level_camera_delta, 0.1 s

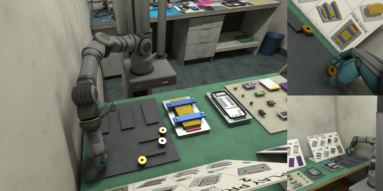R -153 513 278, 0 100 0, 23 0 -97, 40, tips 12 13 105, 18 65 105, 3 65 106. Base. Camera 1337, -2 66 75, 100 4 0

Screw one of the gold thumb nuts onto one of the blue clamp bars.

R500501500500500500496t500504500i500497500m500496500 B500500500
